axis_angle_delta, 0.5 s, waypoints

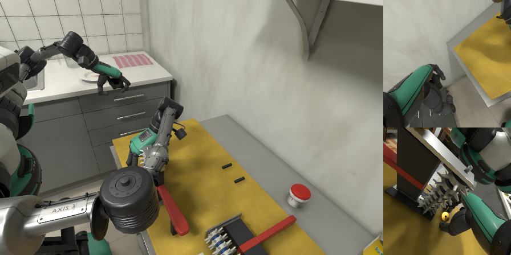R 429 -67 74, 0 0 -100, -100 -4 0, 33, tips 15 22 125, 24 69 126, 6 70 125, -10 40 66, -22 39 60. L 417 218 210, 0 0 -100, -100 0 0, 28, tips 16 -17 107, 16 -77 107, 6 -44 74, -10 -40 66, -22 -39 60. Base. Camera 299 -564 613, 42 69 -59, 87 -49 6

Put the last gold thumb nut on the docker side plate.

right position: 0.0 0.1 -0.3; gripper: 0.5; thumb: 0.0 0.9 0.0; index: 0.0 -1.2 0.0; middle: 0.0 -0.8 0.0; ring: 0.0 0.0 0.0; little: 0.0 0.0 0.0
left position: 0.0 0.0 0.0; gripper: 2.8; thumb: 0.0 0.0 0.0; index: 0.0 0.1 0.0; middle: 0.0 0.0 0.0; ring: 0.0 0.0 -0.1; little: 0.0 0.0 0.0
base: 0.0 0.0 0.0
